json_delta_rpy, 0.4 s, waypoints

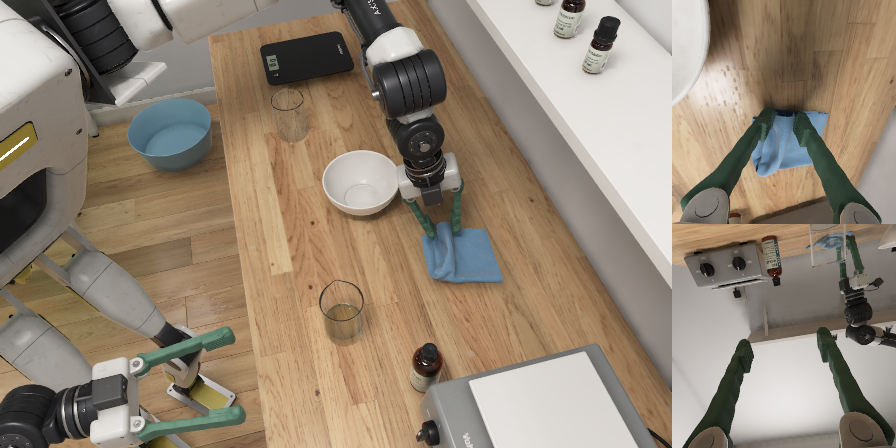R 513 6 191, 70 72 -2, -72 70 0, 90. L 611 466 30, 24 11 -96, 80 54 26, 28. Camera 792 -105 828, -36 48 -80, 85 53 -6

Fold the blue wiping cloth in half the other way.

{"right": {"position": {"x": -0.1, "y": 0.6, "z": -0.1}, "rotation": {"roll": -0.2, "pitch": 0.0, "yaw": -0.1}}, "left": {"position": {"x": 0.0, "y": 0.0, "z": 0.3}, "rotation": {"roll": -0.3, "pitch": 0.2, "yaw": -0.1}, "grip": 0.12}}
